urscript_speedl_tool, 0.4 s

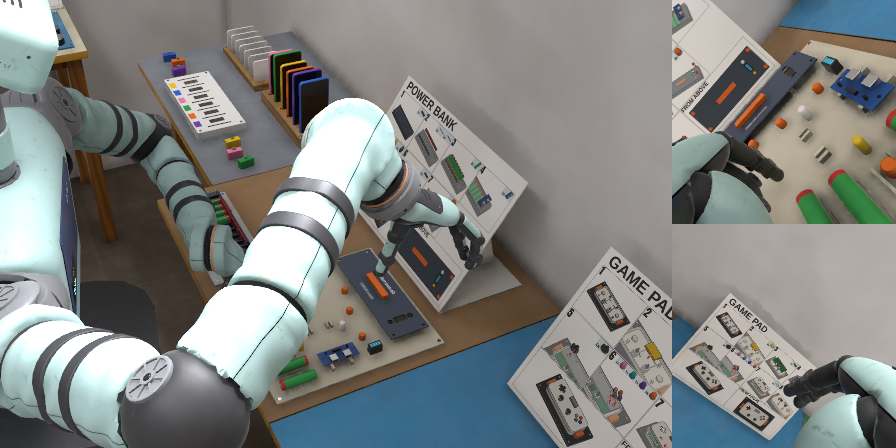R 111 575 640, 0 100 0, 97 0 24, 81, tips 13 -10 103, 18 89 104, 3 89 105. L -91 1018 995, 0 100 0, -90 0 -44, 51, tips 12 4 104, 13 -83 105, 5 -36 62. Base. Camera 1064, 1 63 77, 100 -2 0

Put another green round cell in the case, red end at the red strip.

speedl(in_tool([0.000, 0.000, 0.000, 0.00, 0.00, 0.00]), a=5) # right
rq_move(0) # right
set_thumb([0.000, 0.000, 0.000]) # right
set_index([0.000, 0.000, 0.000]) # right
set_middle([0.000, 0.000, 0.000]) # right
speedl(in_tool([0.000, -0.003, 0.060, 0.00, 0.00, 0.00]), a=5) # left
rq_move(93) # left
set_thumb([0.000, 0.000, 0.000]) # left
set_index([0.000, 0.000, 0.000]) # left
set_middle([0.000, 0.000, 0.000]) # left
set_base([0.000, 0.000, 0.000])
